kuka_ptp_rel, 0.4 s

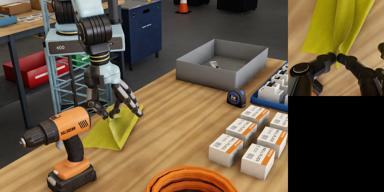R joints 1 35 14 108 -8 37 -71, 687 124 108, 1 6 -100, 5 100 6, 0, tips 0 -11 177, 30 94 176, 0 10 179, -30 103 174. Torso joints 591. Camera 1695 116 641, -89 12 -43, 14 99 -3

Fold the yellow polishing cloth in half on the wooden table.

PTP_REL {A1 8.27, A2 2.67, A3 5.49, A4 0.00, A5 -2.57, A6 -0.23, A7 -17.52}
